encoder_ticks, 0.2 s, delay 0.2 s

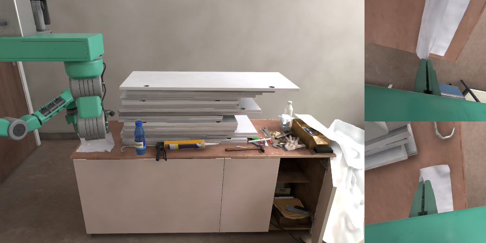R joints -16 -14 60 55 35 -131 -30, 463 -159 88, 1 -23 -97, -100 -1 0, 2. L joints -23 -6 53 56 48 -126 -22, 462 26 88, 0 -7 -100, -100 0 0, 1. Torso joints 197. Base. Camera -1048 -608 817, 92 -1 -39, -1 -100 0
1866,1888,2729,2679,2444,552,1712,2,1791,1976,2649,2685,2599,614,1799,1,197,0,0,2048

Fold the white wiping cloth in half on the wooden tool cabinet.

1867,1829,2744,2716,2457,559,1720,5,1775,1919,2660,2724,2590,622,1804,0,197,0,0,2048
